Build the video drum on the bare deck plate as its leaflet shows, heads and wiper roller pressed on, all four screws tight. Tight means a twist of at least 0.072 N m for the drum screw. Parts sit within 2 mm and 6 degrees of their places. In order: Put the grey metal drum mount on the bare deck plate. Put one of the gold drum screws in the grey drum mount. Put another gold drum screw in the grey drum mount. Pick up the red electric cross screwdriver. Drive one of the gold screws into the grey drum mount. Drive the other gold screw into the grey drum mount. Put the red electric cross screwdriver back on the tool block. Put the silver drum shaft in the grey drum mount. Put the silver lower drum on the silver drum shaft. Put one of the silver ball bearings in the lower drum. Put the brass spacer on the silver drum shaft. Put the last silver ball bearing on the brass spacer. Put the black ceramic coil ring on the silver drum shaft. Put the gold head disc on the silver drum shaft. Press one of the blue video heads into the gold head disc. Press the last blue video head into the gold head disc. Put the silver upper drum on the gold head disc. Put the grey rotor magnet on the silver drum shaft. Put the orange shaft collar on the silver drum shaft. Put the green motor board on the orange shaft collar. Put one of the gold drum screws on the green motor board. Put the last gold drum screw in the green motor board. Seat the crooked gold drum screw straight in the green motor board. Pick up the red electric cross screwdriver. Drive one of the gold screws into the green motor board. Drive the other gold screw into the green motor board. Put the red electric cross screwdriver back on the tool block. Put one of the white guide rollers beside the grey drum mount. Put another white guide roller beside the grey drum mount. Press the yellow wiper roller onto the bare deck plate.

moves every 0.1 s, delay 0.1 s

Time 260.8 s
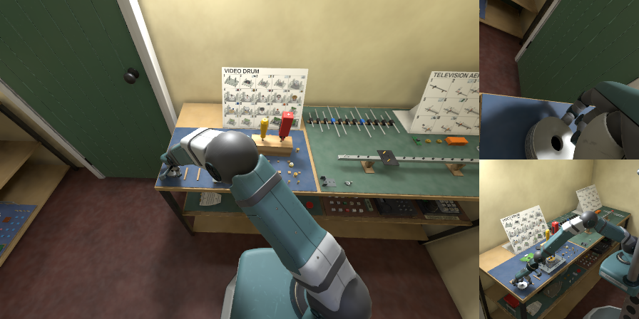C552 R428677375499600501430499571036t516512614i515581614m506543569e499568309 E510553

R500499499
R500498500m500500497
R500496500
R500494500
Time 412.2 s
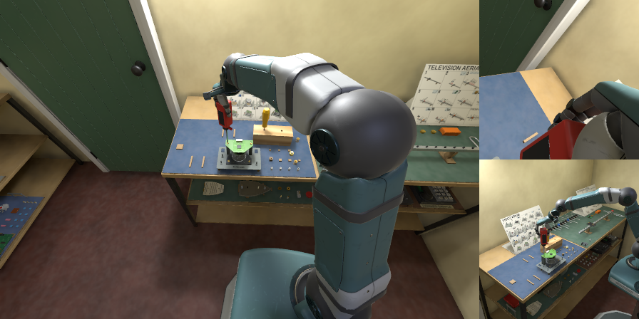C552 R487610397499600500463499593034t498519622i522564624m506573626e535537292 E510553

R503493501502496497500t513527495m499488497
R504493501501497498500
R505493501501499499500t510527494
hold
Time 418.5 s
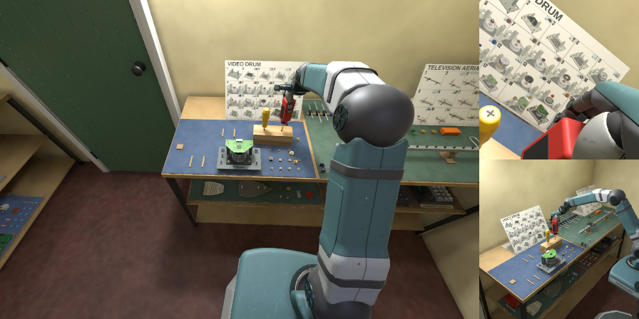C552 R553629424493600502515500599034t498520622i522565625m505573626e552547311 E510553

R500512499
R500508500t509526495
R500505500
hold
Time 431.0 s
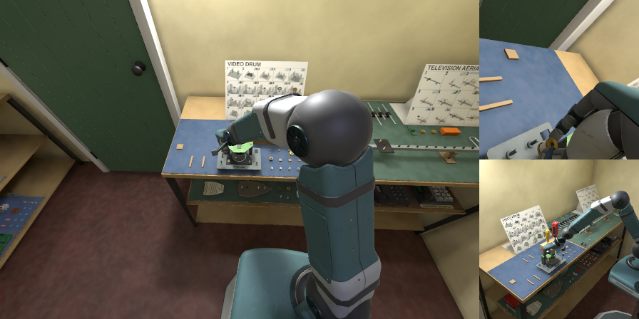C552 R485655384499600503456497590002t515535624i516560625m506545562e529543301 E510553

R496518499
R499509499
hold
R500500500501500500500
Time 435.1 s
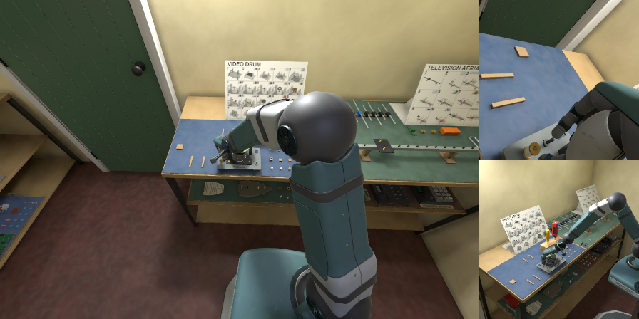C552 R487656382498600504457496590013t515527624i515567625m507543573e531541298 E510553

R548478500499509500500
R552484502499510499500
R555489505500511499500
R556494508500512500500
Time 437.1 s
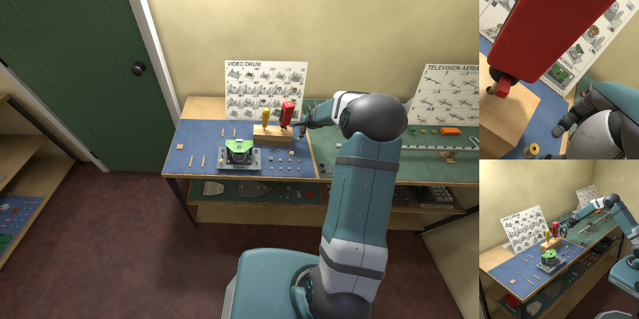C552 R579665420501600503520497598013t515527624i515567625m507543574e563559322 E510553

R502506501
hold
R501500500500500500500
hold
R500500500
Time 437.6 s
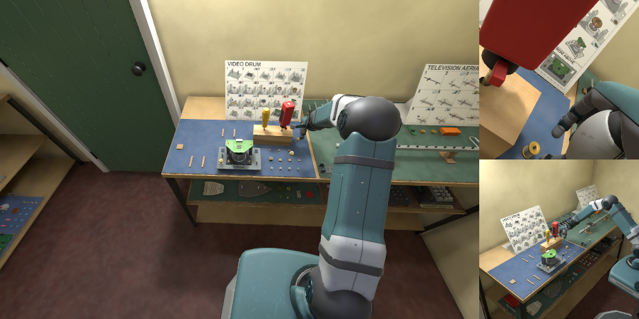C552 R580667421501600503520497598013t515527624i515567625m507543574e563560323 E510553

R499502500
R497506501500499500500
R496509502
R495509502
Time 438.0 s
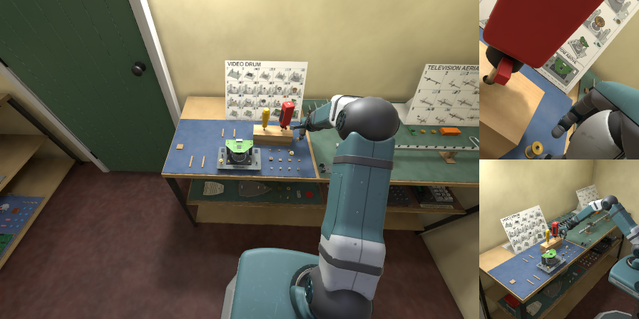C552 R579669421501600503520497598013t515527624i515567625m507543574e563561324 E510553

R496509501
R498509500
R500508500
R500506500
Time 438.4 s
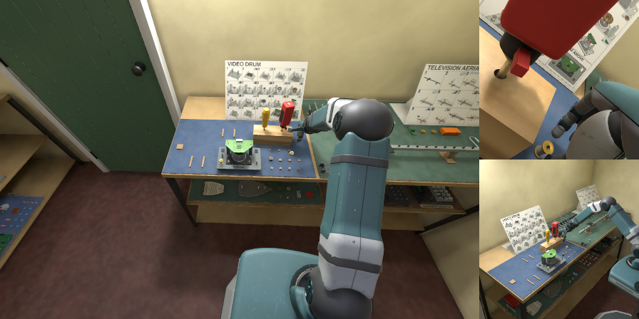C552 R578673421500600503519497598013t515527624i515567625m507543574e563563325 E510553

R500503500
hold
R500500500t500504500i500495500
hold
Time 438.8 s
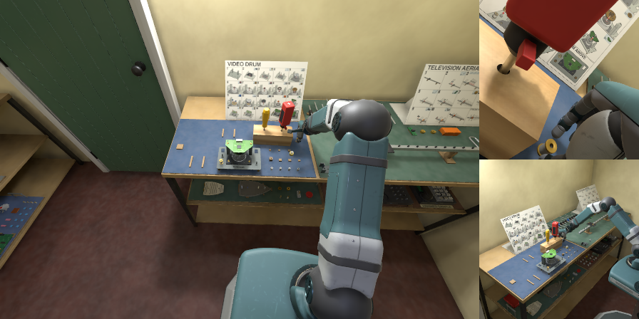C552 R578674421500600503519497598012t515528624i515566625m507543574e563564326 E510553

Ri500495500
Rt500503500i500495500
Rt500503500i500495500
Ri500494500
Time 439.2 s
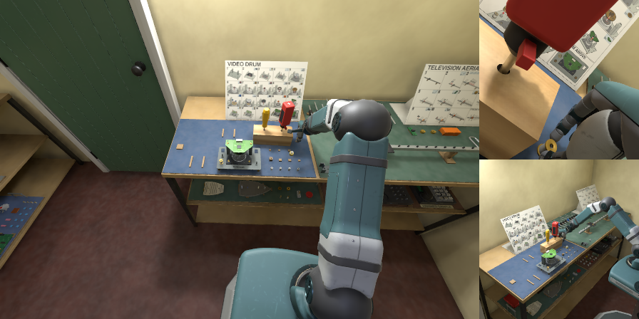C552 R578674421500600503519497598005t515532624i515560626m507543574e563564326 E510553

Rt500501500i500497499
Rt501505498i501494497m500500498
Rt501510497i502491496m500500497
Rm500500497
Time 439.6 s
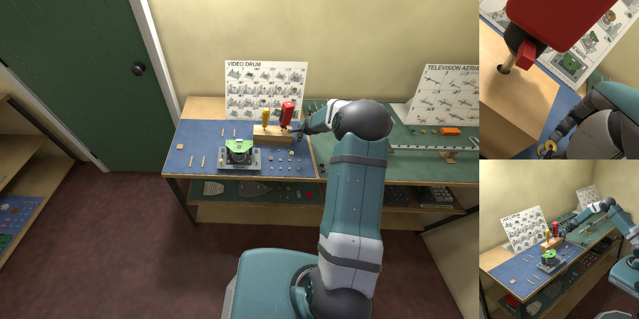C552 R578674421500600503519497598003t515532624i516558625m507543573e563564326 E510553

Rm500500497
Rm500500497
Rm500500497
Rm500500497
hold
Rm500500497
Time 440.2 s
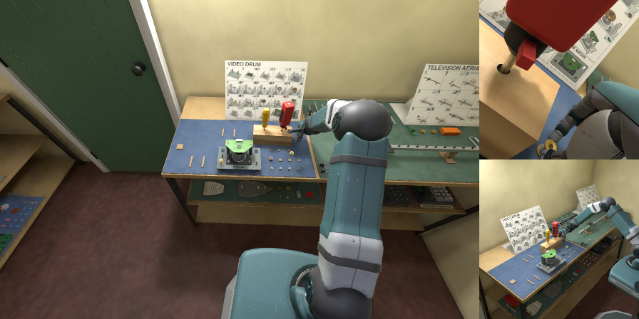C552 R578674421500600503519497598003t515532624i516558625m507544567e563564326 E510553

hold
R500498500m500500497
R500495500
R500493499
R499489495m500501499
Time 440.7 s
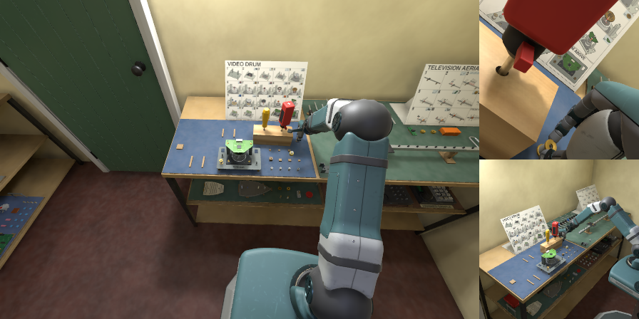C552 R578672421500600503519497598003t515532624i516558625m507544564e563563325 E510553

R497485490500499500500
R493483479
R489484469500499500500
R483487462500498500500
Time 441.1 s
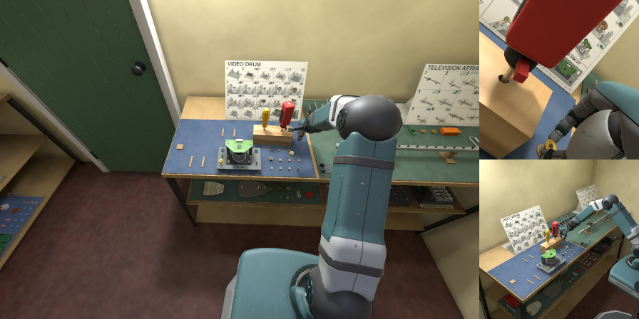C552 R576666415501600504519496598004t515532624i516558625m507545563e561554318 E510553

R479489459500497500500
R474491460499496500500
R470493462499495500500
R465495466499494500500
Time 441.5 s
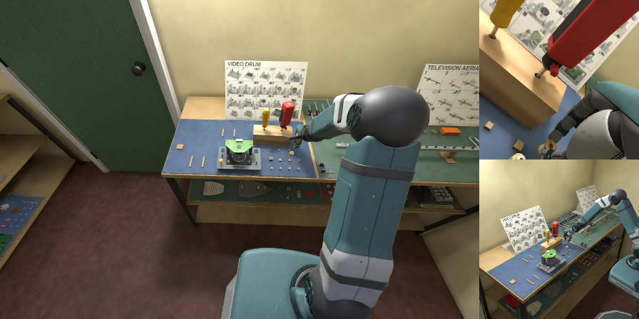C552 R566662398501600504514496599004t515533624i516558625m507545563e556544307 E510553

R460496470499493500500
R456497476499491500500
R453498481499490500500
R451499487499490501500
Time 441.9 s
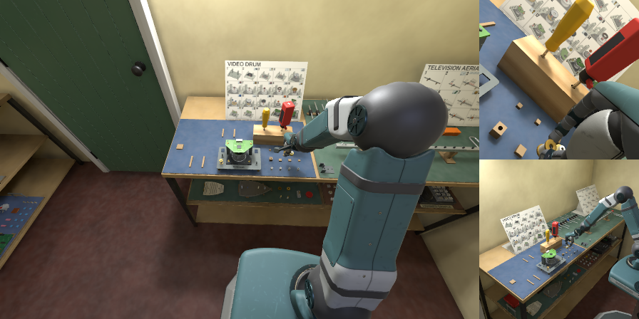C552 R549660386501600504502496600004t515533624i516558625m507545563e550539300 E510553

R450500491500490501500
R454500495500490500500
R461500498500491500500t502510497
R470500500499494501500
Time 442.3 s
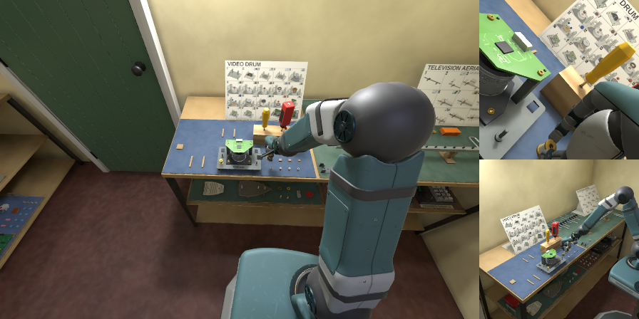C552 R530660383500600504487496599004t515533624i516558625m507545563e544539299 E510553

R480500500499496501500
R489500500
hold
hold
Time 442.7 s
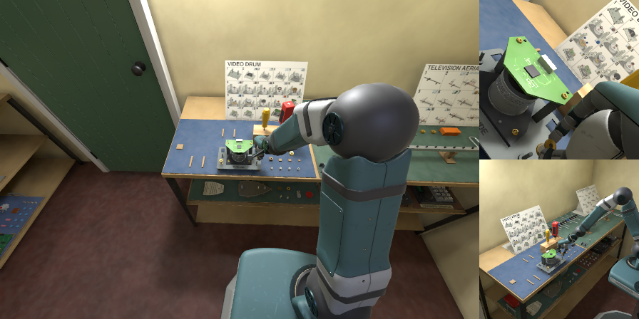C552 R523660383500600503482497598003t516533624i516558625m507545563e542539300 E510553

hold
hold
hold
R499502497
R498504494
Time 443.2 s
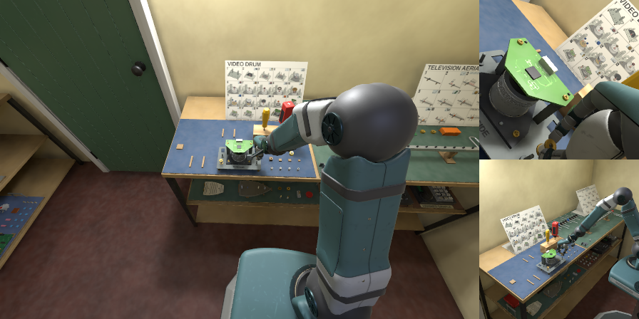C552 R523660382499600503482497598003t516533624i516558625m507545563e542539300 E510553

R498504495500499500500
R499503497
R499502498
R500503499
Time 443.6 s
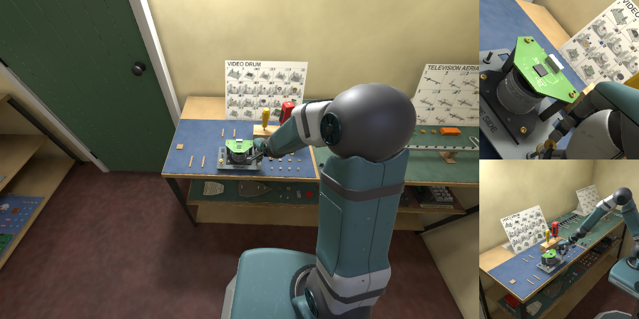C552 R522662381499600503481497598003t516533624i516558625m507545563e542539300 E510553

R500503500
R500503500
R500502500
hold
